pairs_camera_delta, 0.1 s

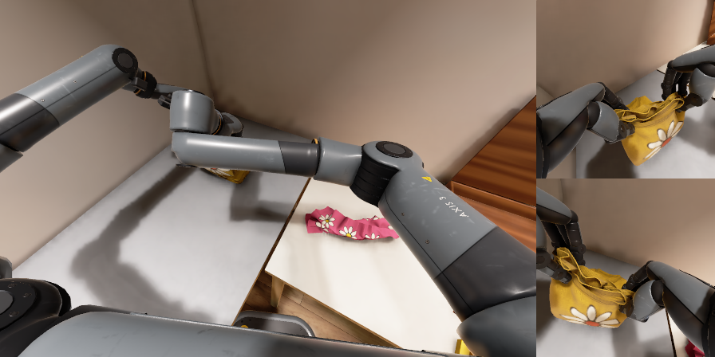R -134 -107 591, -24 45 86, 61 -62 49, 3, tips 14 38 122, 24 58 125, 6 58 125, -13 52 121. L -225 -169 612, 26 73 63, -60 63 -49, 3, tips 18 -35 124, 24 -54 125, 6 -55 125, -13 -49 121. Base. Camera 1371, 0 -63 -78

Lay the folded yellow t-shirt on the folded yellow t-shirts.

R: position x=+1 y=+2 z=+3 rotation rx=-0.5 ry=+0.1 rz=+0.9 grip=-3 thumb thumb_x=+4 thumb_y=+13 thumb_z=-4 index index_x=-1 index_y=-9 index_z=-3 middle middle_x=+0 middle_y=-5 middle_z=-2 ring ring_x=+0 ring_y=+0 ring_z=+0 | L: position x=+2 y=+2 z=+3 rotation rx=-0.5 ry=+0.1 rz=+0.9 grip=-3 thumb thumb_x=+1 thumb_y=-15 thumb_z=-5 index index_x=-1 index_y=+10 index_z=-4 middle middle_x=+0 middle_y=+3 middle_z=-2 ring ring_x=+0 ring_y=-1 ring_z=+0 | base forward=+0 left=+0 turn_left=+0.0
